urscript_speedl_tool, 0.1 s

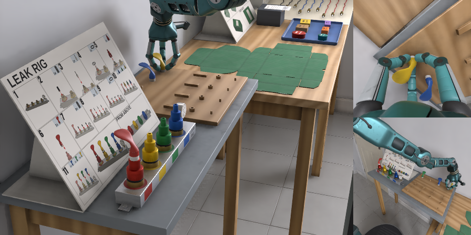R -46 585 1617, 0 100 0, 7 0 -100, 16, tips 0 -13 152, 13 8 151, -17 10 152. Base. Camera 605, 0 43 90, 100 0 0

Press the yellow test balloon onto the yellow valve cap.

speedl(in_tool([0.000, 0.000, 0.000, 0.00, 0.00, 0.00]), a=5)
rq_move(254)
set_thumb([0.000, 0.010, -0.010])
set_index([0.000, 0.000, 0.000])
set_middle([0.013, -0.012, -0.010])
set_base([0.000, 0.000, 0.00])
